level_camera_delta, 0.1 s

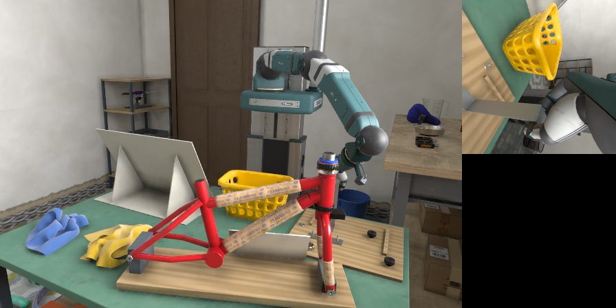R 329 356 979, 33 81 48, -82 0 57, 6, tips 15 30 124, 16 60 126, 6 44 75. Base. Camera 1234, 0 26 97, 100 -2 0

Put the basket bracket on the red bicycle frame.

R500500500500500500494t500505500i501495500m500500500 B500500500
